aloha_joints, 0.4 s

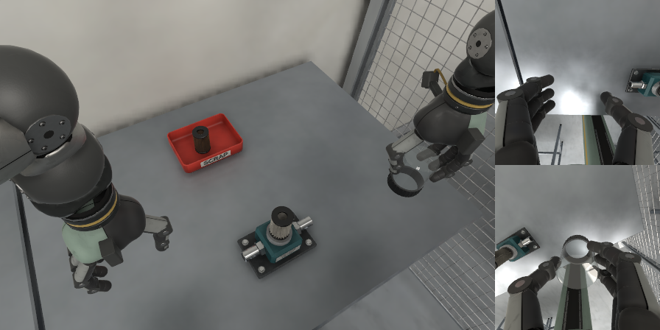R joints 130 16 -126 112 -55 27 -88, 477 -73 194, 0 0 -100, -1 -100 0, 52, tips 0 -35 144, 23 23 146, 0 35 146, -23 26 146. L joints 150 75 -146 128 -84 11 -114, 379 405 165, 0 0 -100, 34 -94 0, 73, tips 0 46 145, 23 -44 146, 0 -45 146, -23 -44 147. Torso joints 755. Base. Camera 188 258 625, 59 -8 -80, -12 -99 1
[2.614, 1.315, -2.554, 2.230, -1.471, 0.199, -1.988, 0.58, 0.000, 0.046, 0.145, 0.023, -0.044, 0.146, 0.000, -0.045, 0.146, -0.023, -0.044, 0.147, 2.267, 0.287, -2.192, 1.952, -0.963, 0.474, -1.534, 0.41, 0.000, -0.035, 0.144, 0.023, 0.023, 0.146, 0.000, 0.035, 0.146, -0.023, 0.026, 0.146, 0.755, 0.000, 0.000, 0.000]

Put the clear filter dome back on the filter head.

[2.619, 1.319, -2.553, 2.230, -1.476, 0.201, -1.991, 0.57, 0.000, 0.046, 0.145, 0.023, -0.044, 0.146, 0.000, -0.044, 0.146, -0.023, -0.044, 0.147, 2.165, 0.324, -2.050, 1.926, -1.121, 0.431, -1.615, 0.29, 0.000, -0.002, 0.134, 0.023, 0.006, 0.141, 0.000, 0.015, 0.142, -0.023, 0.009, 0.141, 0.754, 0.000, 0.000, 0.000]
